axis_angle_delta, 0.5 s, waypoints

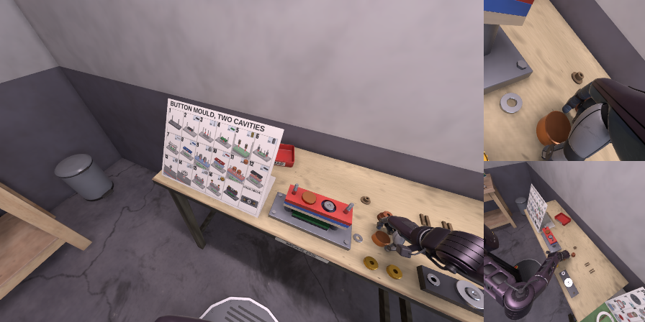R 485 -262 25, 0 0 -100, 96 29 0, 33, tips 13 8 105, 13 70 106, 5 37 63, -8 34 56, -18 33 50. Base. Camera 124 31 561, 63 30 -72, 43 -90 0

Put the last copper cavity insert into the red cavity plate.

position: 0.0 0.0 0.0; rotation: 0.76 0.09 -0.64 0.2; gripper: 2.0; thumb: 0.0 0.8 0.0; index: 0.0 -0.9 0.0; middle: 0.0 0.0 0.0; ring: 0.0 0.0 0.0; little: 0.0 -0.1 -0.1
base: 0.0 0.0 0.0
